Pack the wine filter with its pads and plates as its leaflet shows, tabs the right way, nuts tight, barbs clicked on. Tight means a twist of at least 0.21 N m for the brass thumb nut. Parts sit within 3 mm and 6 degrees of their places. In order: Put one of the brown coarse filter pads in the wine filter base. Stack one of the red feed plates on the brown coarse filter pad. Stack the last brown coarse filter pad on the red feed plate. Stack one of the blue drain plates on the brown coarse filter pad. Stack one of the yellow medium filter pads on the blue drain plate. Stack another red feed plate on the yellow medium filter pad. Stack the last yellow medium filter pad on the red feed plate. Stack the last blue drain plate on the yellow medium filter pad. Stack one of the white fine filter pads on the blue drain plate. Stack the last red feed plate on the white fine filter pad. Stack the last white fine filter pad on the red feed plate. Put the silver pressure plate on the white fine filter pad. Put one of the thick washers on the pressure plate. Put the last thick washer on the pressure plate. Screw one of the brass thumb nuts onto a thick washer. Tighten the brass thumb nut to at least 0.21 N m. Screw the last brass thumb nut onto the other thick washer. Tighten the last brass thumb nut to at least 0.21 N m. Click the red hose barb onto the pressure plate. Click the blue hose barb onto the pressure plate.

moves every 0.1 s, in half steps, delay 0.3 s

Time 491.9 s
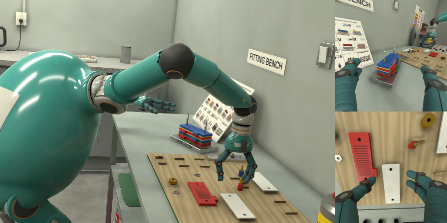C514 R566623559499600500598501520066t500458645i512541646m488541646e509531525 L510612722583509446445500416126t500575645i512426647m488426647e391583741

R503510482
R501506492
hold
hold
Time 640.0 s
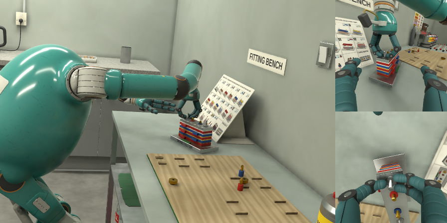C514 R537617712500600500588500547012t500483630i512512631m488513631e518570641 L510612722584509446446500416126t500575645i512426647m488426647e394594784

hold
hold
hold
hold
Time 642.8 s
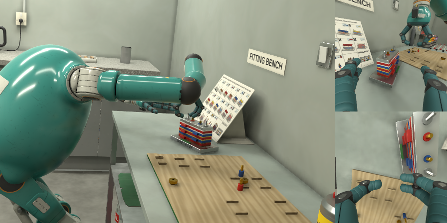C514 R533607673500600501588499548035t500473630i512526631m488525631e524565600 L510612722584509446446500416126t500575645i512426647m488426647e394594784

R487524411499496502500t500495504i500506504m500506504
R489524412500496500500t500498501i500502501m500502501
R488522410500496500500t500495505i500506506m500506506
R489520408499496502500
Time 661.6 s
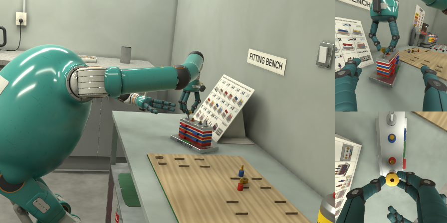C514 R538608712500600500422500438021t500481645i512520646m488519646e517560642 L510612722584509446446500416126t500575645i512426647m488426647e394594784

hold
R500502500500502500500
hold
R500504500
Rt500508498i500492498m500492498
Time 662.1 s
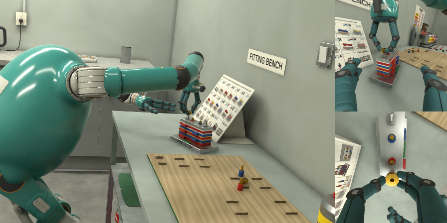C514 R538608712500600500422500438021t500481645i512520646m488519646e518560641 L510612722584509446446500416126t500575645i512426647m488426647e394594784

R500504500
hold
R500504500
hold
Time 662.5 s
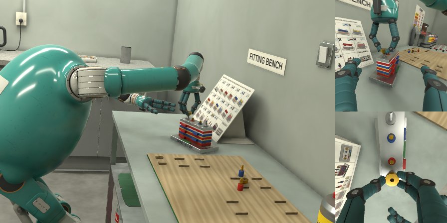C514 R538609712500600500421500439021t500481645i512520646m488519646e518561641 L510612722584509446446500416126t500575645i512426647m488426647e394594784

R500504500
hold
R502504501
R502504501
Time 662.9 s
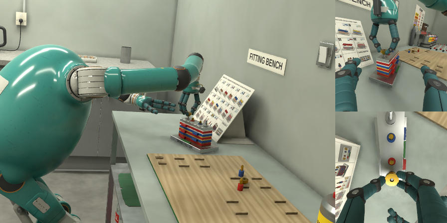C514 R538609712500600500421500439021t500480646i512519646m488518646e518561641 L510612722584509446446500416126t500575645i512426647m488426647e394594784

R500504500
R500504500
R502504501
hold
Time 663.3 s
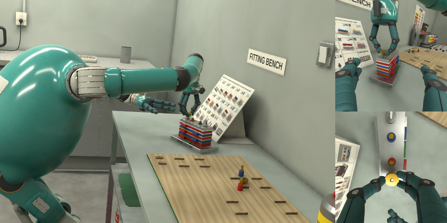C514 R538610712500600500421500439021t500481646i512519646m488518647e518562641 L510612722584509446446500416126t500575645i512426647m488426647e394594784

R502502501
R500502500
hold
hold
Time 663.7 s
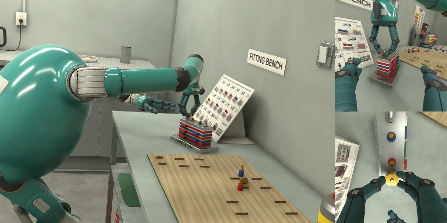C514 R538611712500600500421500439021t500481646i512519646m488518647e518562641 L510612722584509446446500416126t500575645i512426647m488426647e394594784

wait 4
R502500501
R502500501500510500500
R502500501502520501500
R502502501503526499500
R502502501501528498500
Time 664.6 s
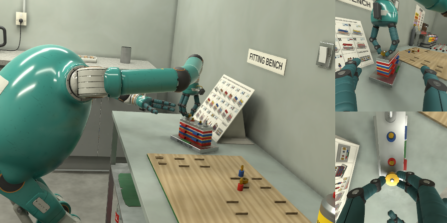C514 R538611712500600500421500439021t500481646i512519646m488519647e518562641 L510612722584509446446500416126t500575645i512426647m488426647e394594784

R502504501500528500500
R502504501500526500500
R502504501500518500500
hold
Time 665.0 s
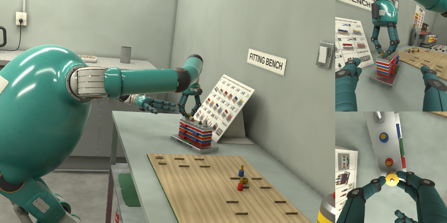C514 R538611712500600501411501455021t500481646i512519646m488519647e518563641 L510612722584509446446500416126t500575645i512426647m488426647e394594784

hold
Rt500509497i500494498m500493498
Rt500508497i500495498
Rt500507497m500494498
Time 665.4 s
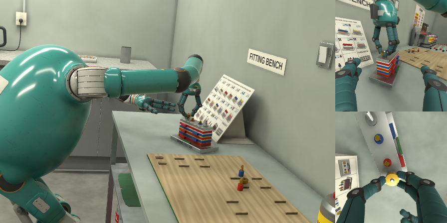C514 R538611712500600501406500465021t500481646i512520646m488519647e518563641 L510612722584509446446500416126t500575645i512426647m488426647e394594784

R500502500
Ri500495499
Rt500506498
Rm500494498
R502502501
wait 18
R502502501500506500500
R502502501500516500500
R502502501500524500500
R501502503500528500500
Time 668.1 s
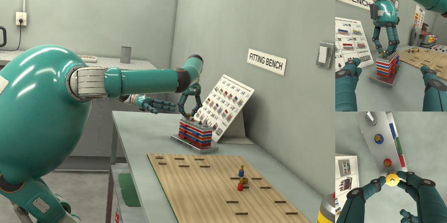C514 R538611712500600501406500465021t500481645i512520646m488519647e518563641 L510612722584509446446500416126t500575645i512426647m488426647e394594784

R501502503500530500500
R500502500500530500500
R500502500500530500500
R501502503500528500500
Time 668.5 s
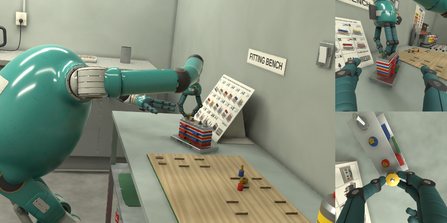C514 R538611712500600500402500482021t500481645i512520646m488519647e518563641 L510612722584509446446500416126t500575645i512426647m488426647e394594784

R501502503500528500500
R499502502500530500500
R500502500500530500500
R502502501500528500500
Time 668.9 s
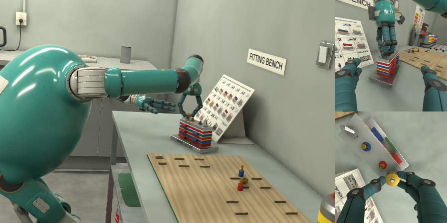C514 R538611712500600500400500503021t500481645i512520646m488519646e518563641 L510612722584509446446500416126t500575645i512426647m488426647e394594784

R502502501500528500500
R499502502500528500500
R500502500500530500500
R500502500500524500500
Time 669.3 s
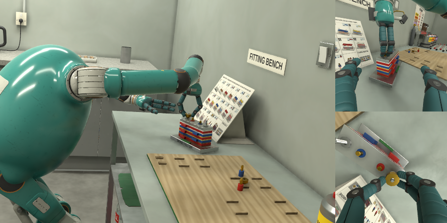C514 R538611712500600500403500525021t500481645i512520646m488519646e518564641 L510612722584509446446500416126t500575645i512426647m488426647e394594784

R502502501500512500500
hold
hold
Rt500503499i500497499m500497499e497540507
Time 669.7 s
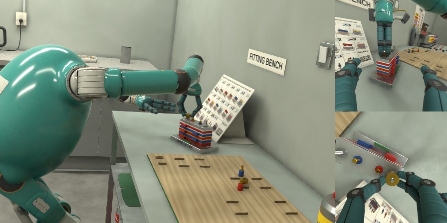C514 R538611712500600500409500542021t500481645i512520646m488519646e518564641 L510612722584509446446500416126t500575645i512426647m488426647e394594784

Rt500501500i500499500m500499500e496550511
Rt500499500i500501500m500501500
Rt500497500i500503500m500503500
Rt500496500i500504500m500504500
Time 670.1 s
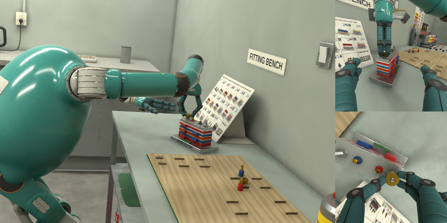C514 R538612712500600500409500542022t500481645i512520646m488519646e518567642 L510612722584509446446500416126t500575645i512426647m488426647e394595784

hold
Rt500497500i500501500
Ri500499500
hold
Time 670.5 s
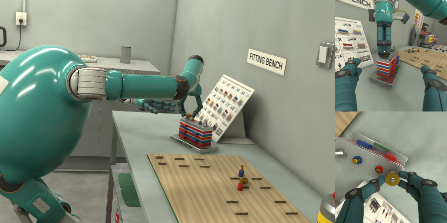C514 R538612712500600500409500542029t500477645i512524647m488522647e517570642 L510612722584509446446500416126t500575645i512426647m488426647e394595784

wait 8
R498500499500458500500t500498500i500502500m500502500
R496500499500416500500
R497500501500400500500
R499500502500398500500
R499500502500398500500
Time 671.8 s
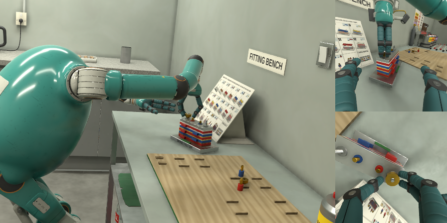C514 R538612712500600500408500539031t500475645i512524647m488524647e517570642 L510612722584509446446500416126t500575645i512426647m488426647e394595784

R497500501501398498500
R497500501501398498500e501490496
R500500500500406500500
R502498501500440500500
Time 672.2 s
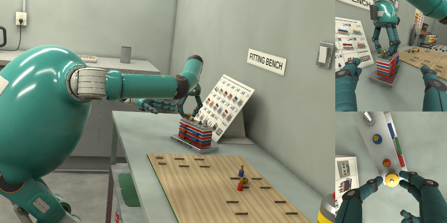C514 R538612712500600500409500458035t500473645i512526647m488526647e517570642 L510612722584509446446500416126t500575645i512426647m488426647e394595784

R500502500500478500500
hold
Rt500504500i500495500m500496500
Rt500505500m500495500
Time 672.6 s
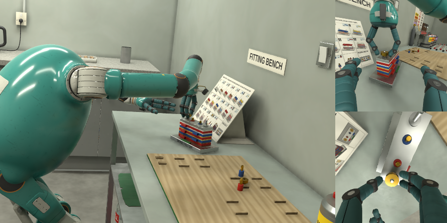C514 R538612712500600500452500413035t500473645i512526647m488526647e518568642 L510612722584509446446500416126t500575645i512426647m488426647e394594784

Rt500505500i500495500m500495500
Rt500505500i500495500m500495500
Rt500502499i500498499m500498499
Rt500505499i500496499m500497499
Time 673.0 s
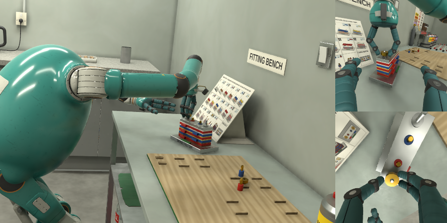C514 R537612713500600500453501412028t500477645i512522647m488522647e518568642 L510612722584509446446500416126t500575645i512426647m488426647e394594784

R500500500500506500500t500506498i500495498m500496498
R502500501500544500500m500496499
R503498499500584500500t500506498i500494498m500495499
R501498498500602500500
R501500498500604500500t500506498m500494499
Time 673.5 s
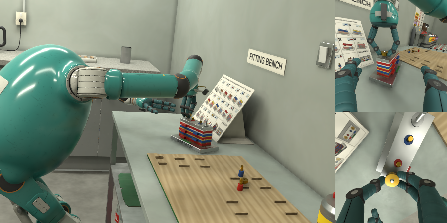C514 R537612712500600500451501413022t500480645i512520647m488519646e518568642 L510612722584509446446500416126t500575645i512426647m488426647e394594784

R501500498502606501500t500507498e501500498
R501500498502606501500i500494498
R501500498499606502500t500508497i500493498m500494498
R499500497499598502500t500506498i500495499m500495498
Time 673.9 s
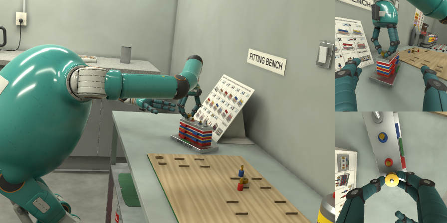C514 R538612712501600500407501463022t500480645i512519646m488519646e517570642 L510612722584509446446500416126t500575645i512426647m488426647e394594784

R499500497500562500500t500502500i500498500m500498500
Rt500499500i500501500m500501500
R500500500t500498500i500502500m500502500
Rt500497500i500504500m500503500
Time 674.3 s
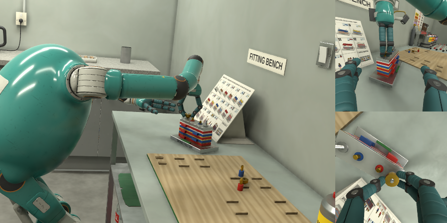C514 R538612712500600500408500538021t500481645i512519646m488519646e517571642 L510612722584509446446500416126t500575645i512426647m488426647e394594784

Rt500496500i500505500m500504500
Rt500495500m500505500
hold
hold
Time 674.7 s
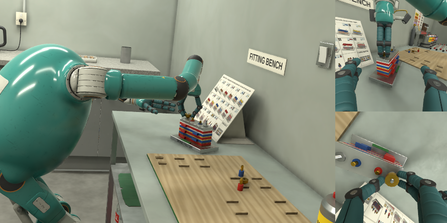C514 R538612712500600500412500547027t500477646i512522647m488522647e517571642 L510612722584509446446500416126t500575645i512426647m488426647e394594784

hold
R500500500500494500500
R500500500500456500500
R499500502500416500500
R499498502500400500500
